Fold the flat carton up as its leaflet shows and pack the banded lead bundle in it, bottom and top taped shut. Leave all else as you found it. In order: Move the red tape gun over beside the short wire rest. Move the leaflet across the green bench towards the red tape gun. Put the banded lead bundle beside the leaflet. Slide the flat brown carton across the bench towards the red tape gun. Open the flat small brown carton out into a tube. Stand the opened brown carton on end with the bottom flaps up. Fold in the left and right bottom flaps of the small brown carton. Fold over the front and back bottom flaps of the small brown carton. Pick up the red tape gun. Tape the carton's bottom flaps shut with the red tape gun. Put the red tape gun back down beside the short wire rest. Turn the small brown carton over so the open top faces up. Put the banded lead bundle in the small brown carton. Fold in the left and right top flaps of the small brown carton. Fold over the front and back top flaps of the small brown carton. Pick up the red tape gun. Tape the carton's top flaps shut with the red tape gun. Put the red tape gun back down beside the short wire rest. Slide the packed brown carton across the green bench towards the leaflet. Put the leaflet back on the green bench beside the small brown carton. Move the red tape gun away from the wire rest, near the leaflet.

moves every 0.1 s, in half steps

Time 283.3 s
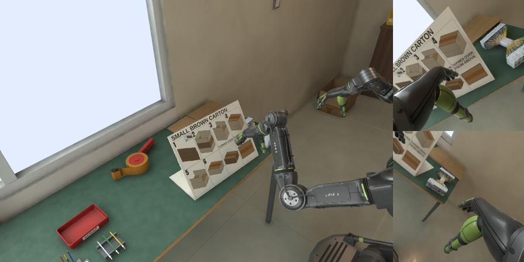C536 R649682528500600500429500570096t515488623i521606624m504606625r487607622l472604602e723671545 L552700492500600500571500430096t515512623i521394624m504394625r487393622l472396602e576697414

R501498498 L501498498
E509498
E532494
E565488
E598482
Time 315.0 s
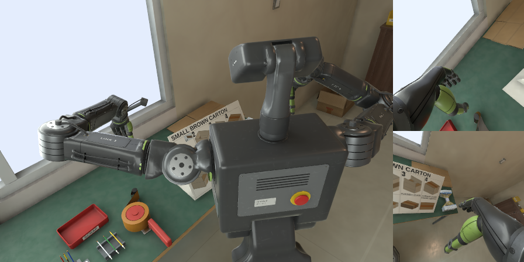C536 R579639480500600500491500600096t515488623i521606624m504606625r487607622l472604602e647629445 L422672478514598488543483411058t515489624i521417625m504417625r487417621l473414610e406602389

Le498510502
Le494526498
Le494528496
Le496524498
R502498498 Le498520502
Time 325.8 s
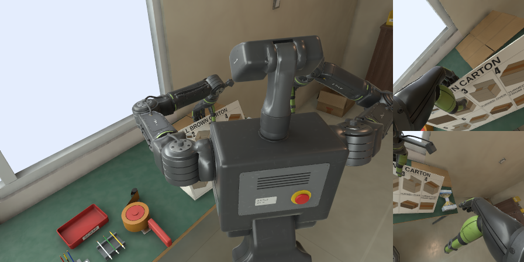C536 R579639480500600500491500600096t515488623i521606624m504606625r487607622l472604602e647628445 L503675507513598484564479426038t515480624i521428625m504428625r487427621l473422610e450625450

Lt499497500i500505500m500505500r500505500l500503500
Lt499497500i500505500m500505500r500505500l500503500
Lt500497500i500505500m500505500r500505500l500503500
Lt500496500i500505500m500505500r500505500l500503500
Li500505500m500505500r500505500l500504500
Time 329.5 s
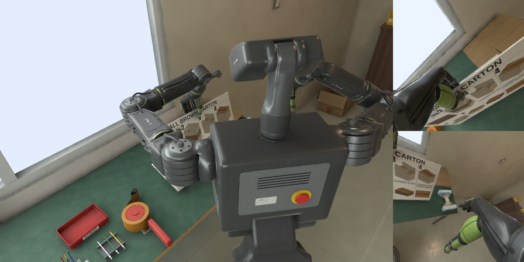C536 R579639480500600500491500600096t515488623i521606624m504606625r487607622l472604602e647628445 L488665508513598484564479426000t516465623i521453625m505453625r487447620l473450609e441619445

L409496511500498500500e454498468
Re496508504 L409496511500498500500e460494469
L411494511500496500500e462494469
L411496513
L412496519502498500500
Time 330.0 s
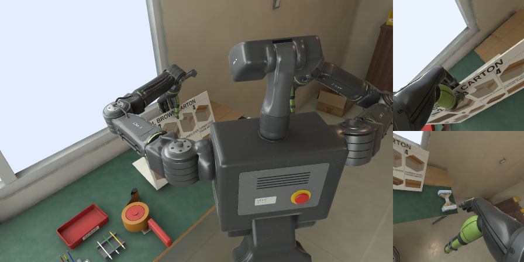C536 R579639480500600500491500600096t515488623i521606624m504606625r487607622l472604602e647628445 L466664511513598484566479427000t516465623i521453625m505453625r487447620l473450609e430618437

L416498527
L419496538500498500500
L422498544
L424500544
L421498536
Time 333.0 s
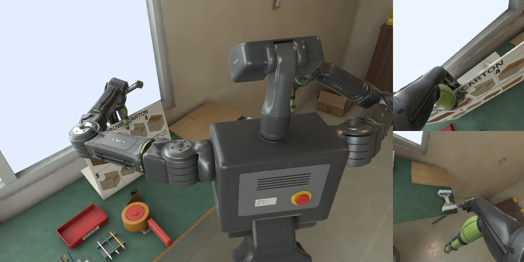C536 R579639479500600500491500600096t515488623i521606624m504606625r487607622l472604602e647628445 L411668500514598487567481429000t516466623i521454624m503454624r487447620l473450609e412621413

L487534511
L476540522t502474489i498514493m502507497
L476542522
L478540518
L483536515
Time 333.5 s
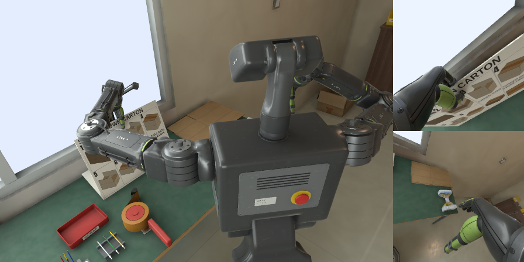C536 R579639480500600500491500600096t515488623i521606624m504606625r487607622l472604602e647629445 L405673507514598486567480429000t515464623i520452625m502452626r487447620l473450609e415622419

L489530509
L494528504
hold
L502522494
hold
hold
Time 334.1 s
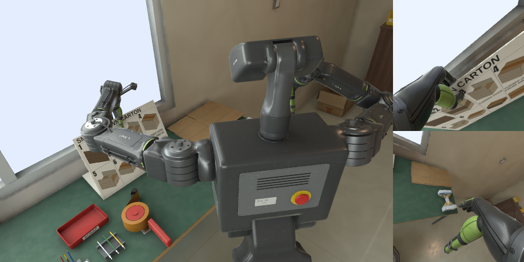C536 R579639480500600500491500600096t515488623i521606624m504606625r487607622l472604602e647628445 L403674510514598486567480428000t515463622i520451625m502452626r487447620l473449609e417623422

L498514500
L489508507
L485510513
L483510517
L483510515
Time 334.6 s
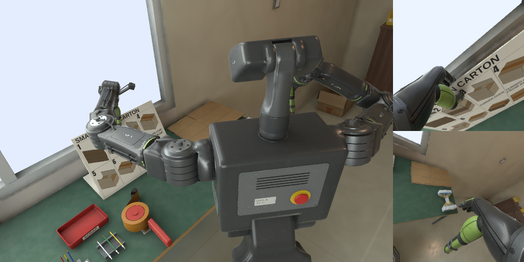C536 R579639480500600500491500600096t515488623i521606624m504606625r487607622l472604602e647628445 L399676513515598484567479429000t515463622i520451625m502452626r487447620l473448609e420623426

L485506511
L492502505
hold
hold
hold
L502498498t501487496i500509497m501504498l500501500
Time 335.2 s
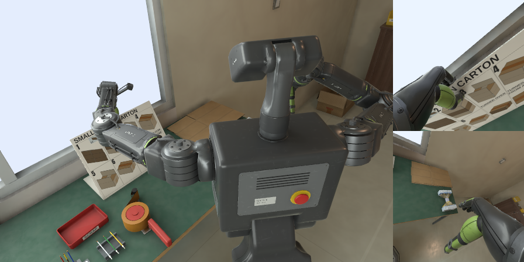C536 R579639480500600500491500600096t515488623i521606624m504606625r487607622l472604602e647628445 L397677515515598484567478429000t515464623i520451625m502452626r487447620l473448609e423624429

Lt499500500i500501500m500501500l499500500
Lt500502500i500498500m500498500r500498500l500498500
Lt500504500i499495500m500495500r500496500l500497500
Lt500510500i499486499m499485499r500493500l500485500
Lt500524501i500472499m500469499r500483501l499476500
Lt500525501i500474500m500470499r500477502l500476500
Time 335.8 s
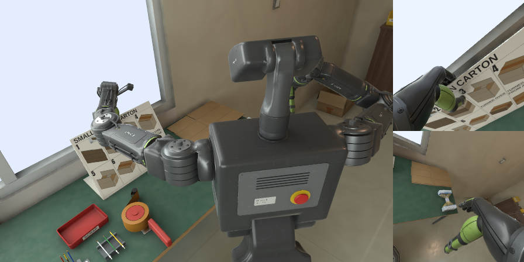C536 R579639480500600500491500600096t515488623i521606624m504606625r487607622l472604602e647628445 L397678515514598485567479429024t515476623i520437625m501436626r487438620l472434610e423624429

Lt500515501i501480501m502483500r500482502l501482499
Lt500504500m502493499r500488500l501490499
Lr500494500
Lm501499500
hold
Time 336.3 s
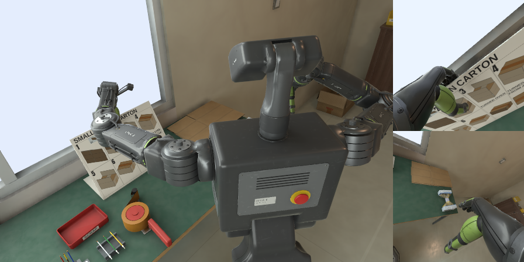C536 R579639480500600500491500600096t515488623i521606624m504606625r487607622l472604602e647628445 L397678515514598485567479429058t515490624i521417626m504417625r487417622l473415609e423624429

hold
hold
L500474496
L498432496e500464502
L519410493e496458496
L553420486
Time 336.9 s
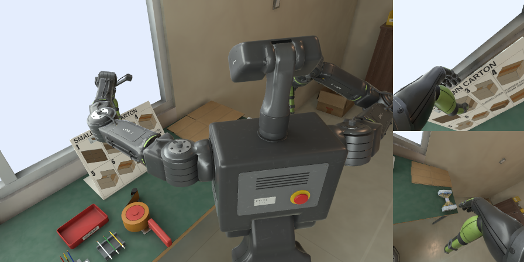C536 R579639480500600500491500600096t515488623i521606624m504606625r487607622l472604602e647628445 L400664514514598485567480429058t515490624i521417626m504417625r487417622l473415609e422618428

L582442479500502502500
L598462474500506500500
L604474476498514500500
L602486480498524500500
L595492486498534498500e500494498
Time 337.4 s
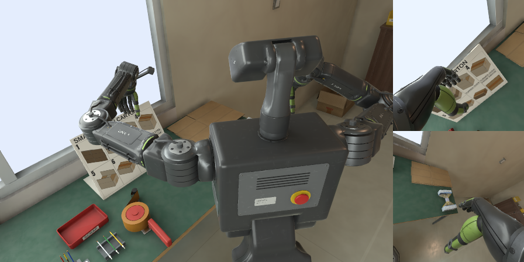C536 R579639480500600500491500600096t515488623i521606624m504606625r487607622l472604602e647628445 L425657509511598483557480420058t515490624i521417626m504417625r487417622l473415609e418616423

L585496487496538498500
L575496488498538500500
L573500488498538500500
L573500488498538498500
L573500490498538498500
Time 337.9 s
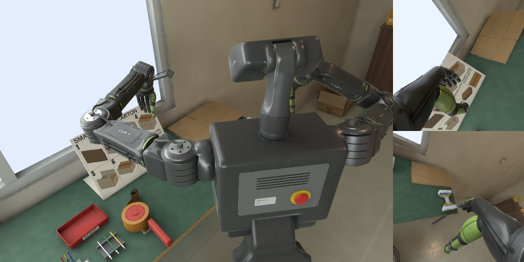C536 R579639480500600500491500600096t515488623i521606624m504606625r487607622l472604602e647628445 L443657506505598479529478407058t515490624i521417626m504417625r487417622l473415609e418616424

L569498490498538500500
L569498490498538500500
L571498492498538500500
L569498492498536500500
L569498490500538498500e516500521
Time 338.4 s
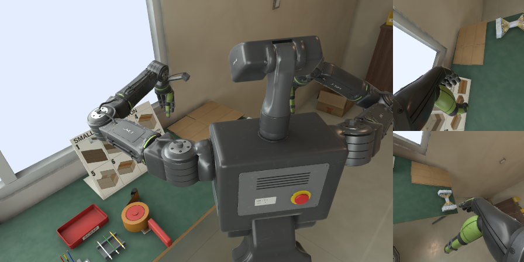C536 R579639480500600500491500600096t515488623i521606624m504606625r487607622l472604602e647628445 L464657504496597477491476403058t515490624i521417626m504417625r487417622l473415609e422617428

L569500488500538498500e516498521
L569500488498536500500e522500526
L569498488498536500500e526502528
L569496490498538500500e526502528
L567498489500538500500e528502528
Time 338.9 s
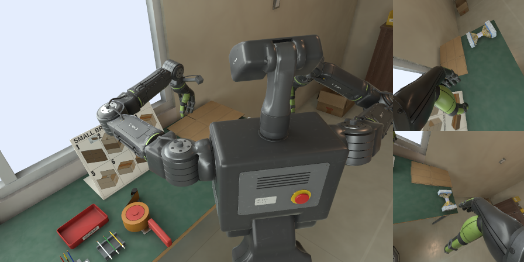C536 R579639480500600500491500600096t515488623i521606624m504606625r487607622l472604602e647628445 L482657502488597478457475413058t515490624i521417626m504417625r487417622l473415609e427617434

L567498489498538500500e532502531
L567498489498536500500e532502529
L565498491500534498500e534502529
L557498491500530498500
L539498491500522500500
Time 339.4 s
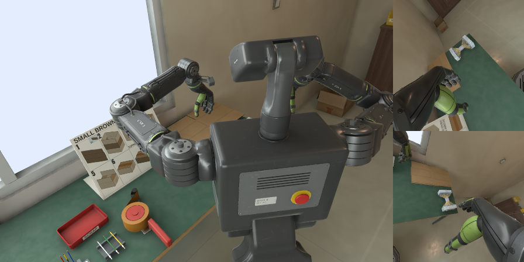C536 R579639480500600500491500600096t515488623i521606624m504606625r487607622l472604602e647628445 L499657500482597483432475431058t515490624i521417626m504417625r487417622l473415609e435618442

hold
hold
hold
hold
hold
L498500498
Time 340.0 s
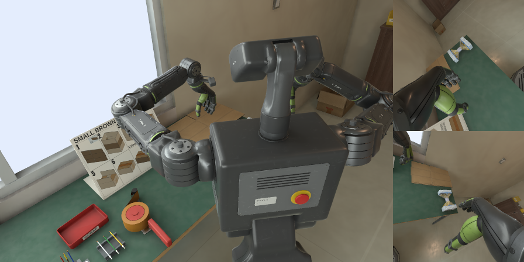C536 R579639480500600500491500600096t515488623i521606624m504606625r487607622l472604602e647628445 L500657500481597483431475432058t515490624i521417626m504417625r487417622l473415609e437618443

hold
hold
L498498498
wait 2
B501497503
B503491508
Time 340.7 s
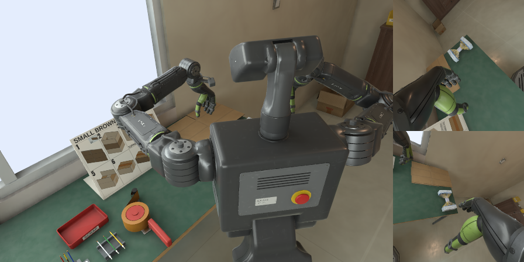C536 R579639480500600500490500600096t515488623i521606624m504606625r487607622l472604602e647628446 L499657500482597483432475432058t515490624i521417626m504417625r487417622l473415609e437618442

B505484514
B507477520
B509471526
B512465531
B514460535
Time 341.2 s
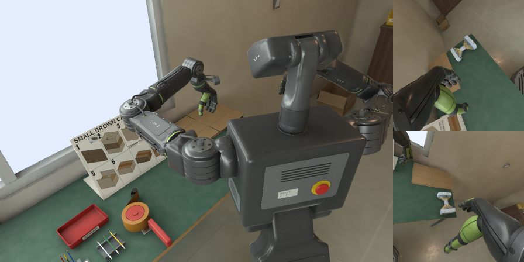C536 R583639490500600500481500598096t515488623i521606624m504606625r487607622l472604602e654628460 L502657503483597481438475426058t515490624i521417626m504417625r487417622l473415609e444618440

B515455540
B517450544
B519446548
B520443551
B521441553
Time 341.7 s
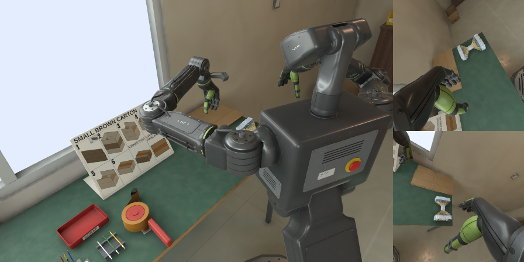C536 R589639510500600500464500593096t515488623i521606624m504606625r487607622l472604602e663628492 L507657508487597478452475416058t515490624i521417626m504417625r487417622l473415609e460618435

B522439555
B523437557
B523437556
B523437556
B522437556
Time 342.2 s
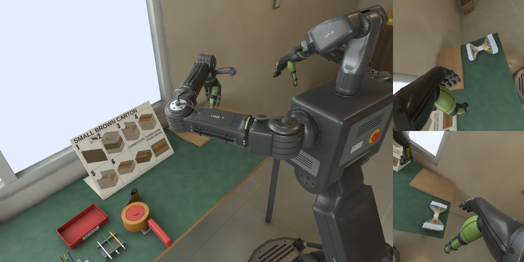C536 R591639535500600500445500584096t515488623i521606624m504606625r487607622l472604602e667628532 L511657515492597476471475408058t515490624i521417626m504417625r487417622l473415609e481618435

B522439555
B521441554
B520444551
B518447547
B517451544
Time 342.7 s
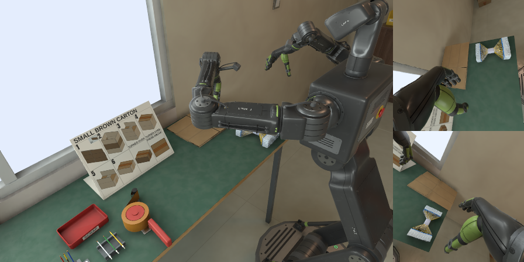C536 R588639557500600500430500572096t515488623i521606624m504606625r487607622l472604602e663628569 L514657522496597475489474404058t515490624i521417626m504417625r487417622l473415609e499618437

B516455540
B514460535
B511466530
B509472525
B507478519
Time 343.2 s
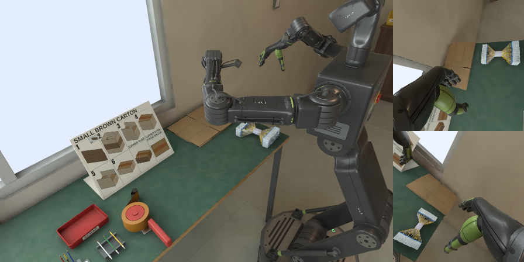C536 R584639570500600500422500563096t515488623i521606624m504606625r487607622l472604602e656628593 L514657527499597474501474403058t515490624i521417626m504417625r487417622l473415609e511618441

B505485514
B503492508
hold
hold
hold
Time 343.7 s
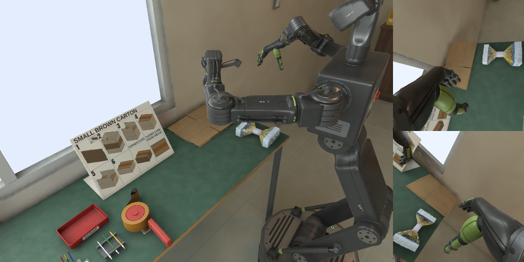C536 R583639572500600500421500561096t515488623i521606624m504606625r487607622l472604602e654628598 L514657527500597475503475403058t515490624i521417626m504417625r487417622l473415609e513618442

hold
hold
hold
hold
hold
hold
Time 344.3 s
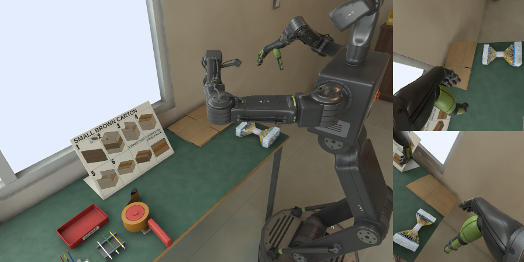C536 R583639572500600500421500561096t515488623i521606624m504606625r487607622l472604602e655628598 L514657528500597475503475403058t515490624i521417626m504417625r487417622l473415609e513618442

R500502497 L500502497
R502514499e500516500 L500514497e500516503
R502526499e498532501 L502528499e500532503
R503538498e497544500 L503538498e500544503
R502546496e500548500 L502544499e500546503
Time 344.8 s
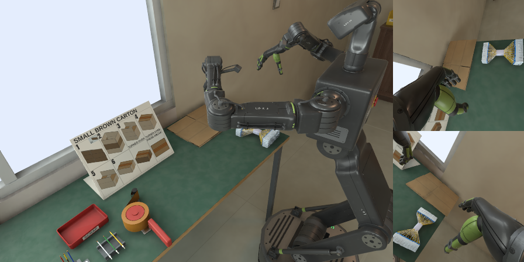C536 R583645572500600500421500561096t515488623i521606624m504606625r487607622l472604602e655634598 L514663528500597474503474403058t515490624i521417626m504417625r487417622l473415609e513624442

R500554497e504550499 L500554497e501552502
R502546499e502546499 L500548497e501546502
R502538499e500540500 L502538499e501540502
R500540497e500542500 L502540499e500542503
R500538497e500540500 L502538496e501540502
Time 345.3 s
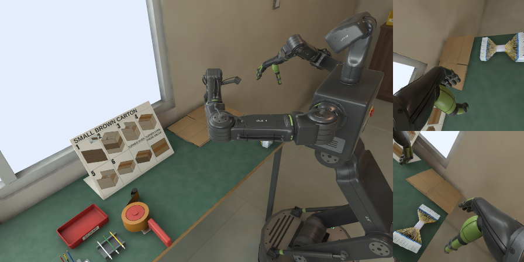C536 R583660572500600500421500561096t515488623i521606624m504606625r487607622l472604602e656647598 L514678528500597474503474403058t515490624i521417626m504417625r487417622l473415609e513636442

R500534497e498536501 L500534497e501536502
R502534499e497538500 L500534497e500538503
R502538499e497542500 L502538499e500542503
R502540499e500544500 L502540499e500544503
R502540499e500544500 L502540499e500544503
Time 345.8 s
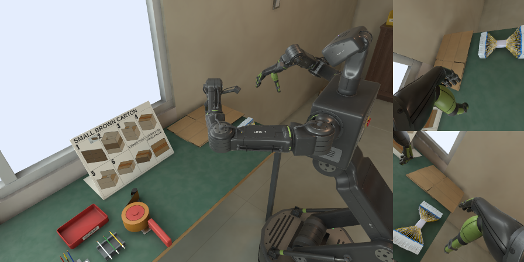C536 R583669572500600500421500561096t515488623i521606624m504606625r487607622l472604602e656658598 L514687527500597475503475403058t515490624i521417626m504417625r487417622l473415609e513647442

R500538497e497542500 L502538499e501542502
R500532497e496538501 L502532499e500538503
R500522497e493530501 L500522497e500530503
hold
R502500499 L502500499
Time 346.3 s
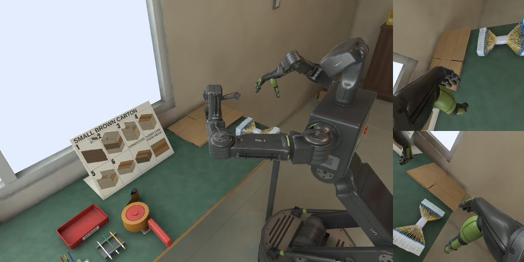C536 R583677572500600500421500561096t515488623i521606624m504606625r487607622l472604602e655666598 L514695527500597474503475403058t515490624i521417626m504417625r487417622l473415609e513656442

hold
hold
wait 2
R500500497
R501504494494500499500
R501510492487500500500
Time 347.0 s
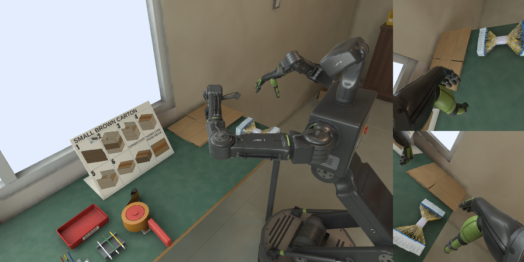C536 R583677572500600499421501561096t515488623i521606624m504606625r487607622l472604602e655666598 L514695528500597475503475403058t515490624i521417626m504417625r487417622l473415609e513655442

R500514490482502499500
R500518487476502499500e517508499
R502522483469504499500e524512499
R504526479463506501500e530516496
R503524478456510502500e535518496
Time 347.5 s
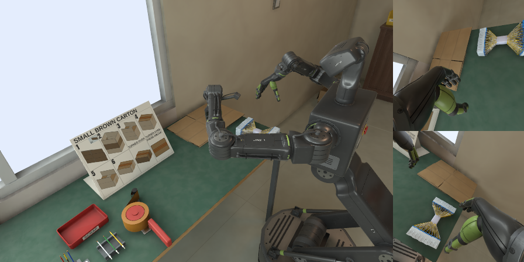C536 R583683567501596473423518561096t515488623i521606624m504606625r487607622l472604602e660670597 L514695528500597475503475403058t515490624i521417626m504417625r487417622l473415609e513656442

R501520476447512501500e539518495
R500516474440516502500e542520492
R499510476436522502500e547516491
R498500481431528503500e553512489
R495490491426534503500e554510488 L500498497
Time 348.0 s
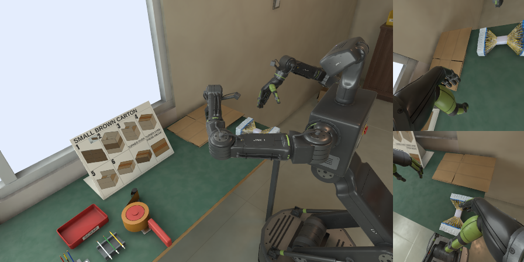C536 R583686559492571430432547556096t515488623i521606624m504606625r487607622l472604602e673674595 L514695528500597475503475403058t515490624i521417626m504417625r487417622l473415609e513655442

R492480506421540504500e554506485
R487470526418546503500e559500484
R486464550416554503500e558494483
R486462575413562500500e559490481
R488462601414566501500e552484482
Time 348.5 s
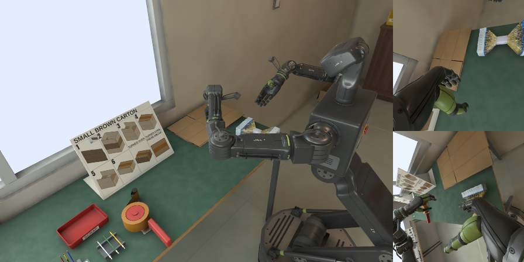C536 R577676569448498414452584527096t515488623i521606624m504606625r487607622l472604602e688673591 L514695528500597475503475403058t515490624i521417626m504417625r487417622l473415609e513655442

R490460620414568504500e546480484
R492454626415566509500e536482487
R492444616418560516500e521490491
R491436601417552525500e511500494
R490436584417544527500
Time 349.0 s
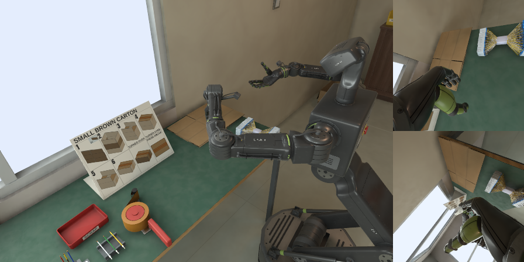C536 R573660603419444480447583485096t515488623i521606624m504606625r487607622l472604602e696670588 L514695528500597475503475403058t515490624i521417626m504417625r487417622l473415609e513655442

R491442576416538529500
R495456568414532527500e487528500
R499478567412530524500e487526500
R501502563412526518500e484528500
R502526554412522514500
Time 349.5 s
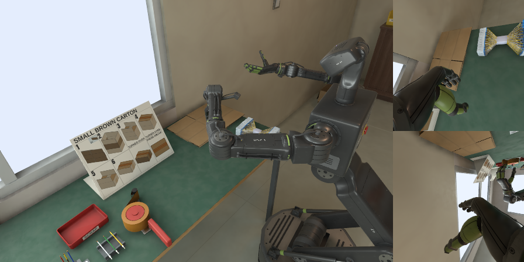C536 R573652626437444554422541452096t515488623i521606624m504606625r487607622l472604602e693677588 L514695528500597474503474403058t515490624i521417626m504417625r487417622l473415609e513655442

R501540543412518508500
R498556527411514504500e486524498
R497564510413510500500e485528497
R498572497413506497500e485526497
R498570491416504497500e486518498
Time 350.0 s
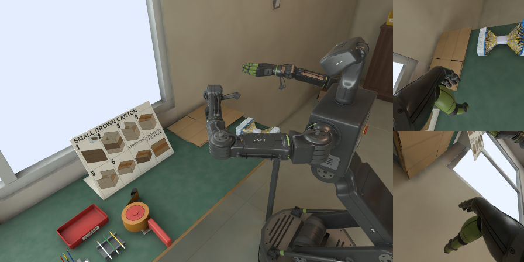C536 R573670635447504585415495447096t515488623i521606624m504606625r487607622l472604602e689684587 L514695528500597474503475403058t515490624i521417626m504417625r487417622l473415609e513655442

R501564489418504499500e487512500
R504558486418506499500e488508501
R505550483420506499500e488506501
R506540482423506500500e490504503
R506530482427506501500
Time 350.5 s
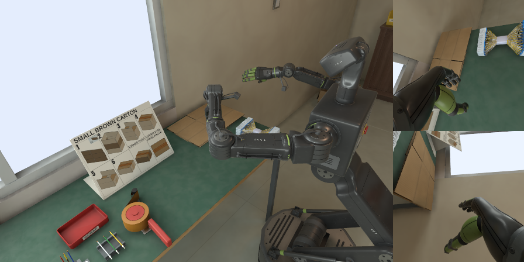C536 R574689631451563560413463468096t515488623i521606624m504606625r487607622l472604602e686686588 L514695528500597475503475403058t515490624i521417626m504417625r487417622l473415609e513655442

R508522481434506501500
R508512481440506502500
R507508479447504501500
R505504481456502502500
R504500482463502501500
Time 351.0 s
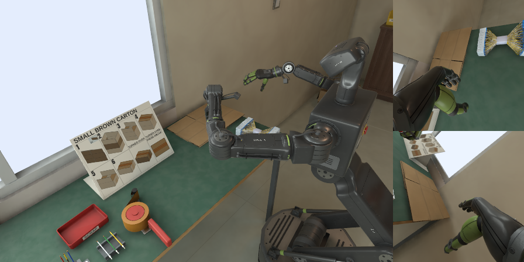C536 R575694625452585521412452496096t515488623i521606624m504606625r487607622l472604602e685686588 L514695528500597475503475403058t515490624i521417626m504417625r487417622l473415609e513656442

R503498485467502500500e497494502
R503496488476502501500
R503496490484502500500
R501498492492500499500
hold
